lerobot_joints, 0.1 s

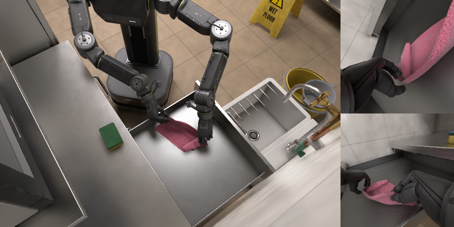R joints 80 -18 -95 53 -140 36 -63, 571 315 77, 2 76 -65, 100 -3 -1, 0, tips 13 32 106, 19 41 105, 7 41 107, -8 36 47, -18 35 43. L joints 88 67 -102 79 63 -41 20, 605 491 26, 5 28 -96, -100 4 -4, 25, tips 13 -21 104, 20 -58 105, 6 -58 105, -8 -34 54, -18 -33 49. Torso joints 519. Camera 1042 416 1141, -42 -8 -90, -18 98 0
{"right_j1.pos": 80.0, "right_j2.pos": -17.7, "right_j3.pos": -95.4, "right_j4.pos": 53.0, "right_j5.pos": -140.3, "right_j6.pos": 35.6, "right_j7.pos": -63.2, "right_grip.pos": 0, "right_thumb_x.pos": 12.7, "right_thumb_y.pos": 31.5, "right_thumb_z.pos": 105.7, "right_index_x.pos": 19.1, "right_index_y.pos": 41.1, "right_index_z.pos": 105.2, "right_middle_x.pos": 7.0, "right_middle_y.pos": 41.5, "right_middle_z.pos": 106.8, "right_ring_x.pos": -8.2, "right_ring_y.pos": 35.8, "right_ring_z.pos": 47.0, "right_little_x.pos": -18.4, "right_little_y.pos": 35.0, "right_little_z.pos": 42.9, "left_j1.pos": 88.0, "left_j2.pos": 67.2, "left_j3.pos": -102.2, "left_j4.pos": 78.6, "left_j5.pos": 63.0, "left_j6.pos": -41.5, "left_j7.pos": 19.9, "left_grip.pos": 31, "left_thumb_x.pos": 13.1, "left_thumb_y.pos": -20.6, "left_thumb_z.pos": 104.3, "left_index_x.pos": 20.0, "left_index_y.pos": -58.1, "left_index_z.pos": 104.9, "left_middle_x.pos": 5.6, "left_middle_y.pos": -57.5, "left_middle_z.pos": 104.8, "left_ring_x.pos": -8.0, "left_ring_y.pos": -34.2, "left_ring_z.pos": 53.8, "left_little_x.pos": -18.3, "left_little_y.pos": -33.1, "left_little_z.pos": 48.5, "t1.pos": 518.6}

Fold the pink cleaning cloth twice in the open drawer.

{"right_j1.pos": 80.0, "right_j2.pos": -17.7, "right_j3.pos": -95.4, "right_j4.pos": 53.1, "right_j5.pos": -140.3, "right_j6.pos": 35.6, "right_j7.pos": -63.2, "right_grip.pos": 0, "right_thumb_x.pos": 13.8, "right_thumb_y.pos": 52.2, "right_thumb_z.pos": 98.1, "right_index_x.pos": 17.4, "right_index_y.pos": 33.0, "right_index_z.pos": 101.2, "right_middle_x.pos": 3.6, "right_middle_y.pos": 31.0, "right_middle_z.pos": 100.7, "right_ring_x.pos": -8.3, "right_ring_y.pos": 35.2, "right_ring_z.pos": 47.5, "right_little_x.pos": -17.9, "right_little_y.pos": 34.3, "right_little_z.pos": 42.9, "left_j1.pos": 90.0, "left_j2.pos": 67.4, "left_j3.pos": -101.2, "left_j4.pos": 79.4, "left_j5.pos": 64.1, "left_j6.pos": -44.2, "left_j7.pos": 18.7, "left_grip.pos": 29, "left_thumb_x.pos": 13.1, "left_thumb_y.pos": -21.6, "left_thumb_z.pos": 104.3, "left_index_x.pos": 20.4, "left_index_y.pos": -57.3, "left_index_z.pos": 105.1, "left_middle_x.pos": 5.6, "left_middle_y.pos": -56.5, "left_middle_z.pos": 104.8, "left_ring_x.pos": -8.0, "left_ring_y.pos": -34.2, "left_ring_z.pos": 55.9, "left_little_x.pos": -17.4, "left_little_y.pos": -33.1, "left_little_z.pos": 49.6, "t1.pos": 518.6}
